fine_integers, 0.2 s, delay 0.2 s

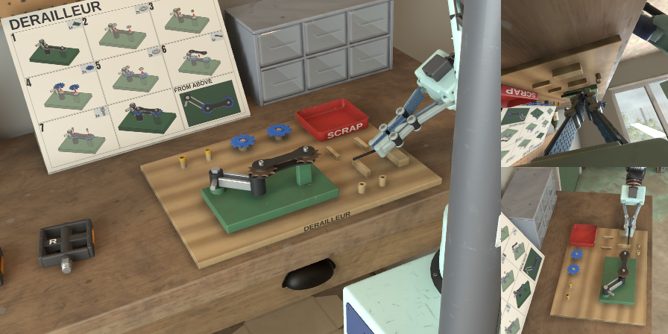R 430 -104 945, 1 84 -55, -100 1 -1, 3. Base. Camera -425 452 1555, 79 -29 -53, -40 -91 -9
42988,-10442,94470,-16095,16232,8650,343,0,0,0

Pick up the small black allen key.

43083,-7183,99479,-18456,19169,5619,42,-3,-9,-3
